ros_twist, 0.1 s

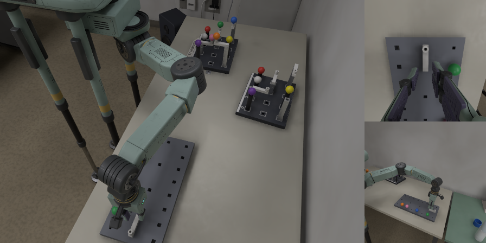R 439 -570 76, 0 1 -100, -100 1 0, 28. Base. Camera 667 -814 876, -19 60 -78, 96 28 -1

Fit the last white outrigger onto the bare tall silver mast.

twist: {linear: {x: -0.005, y: -0.010, z: -0.049}, angular: {x: 0.00, y: 0.00, z: 0.00}}
gripper: {position: 0.028}
cmd_vel: {linear: {x: 0.000, y: 0.000}, angular: {z: 0.00}}
